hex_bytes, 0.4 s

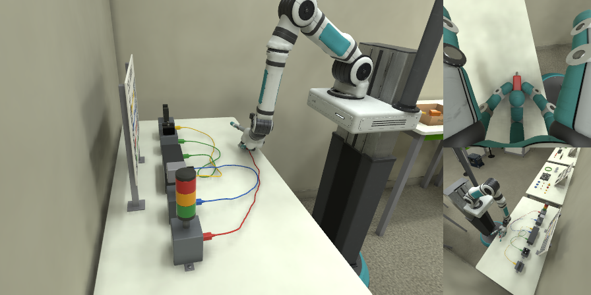R 153 577 1158, -8 71 70, 65 57 -50, 93, tips 0 -125 122, 111 -36 130, 10 14 146, 12 -17 93, -16 -5 146. Base. Camera 597, 2 46 89, 100 -5 0

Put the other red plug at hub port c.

80080080080080080084B8008008008008008007A87847A88008008008988327AC800800800
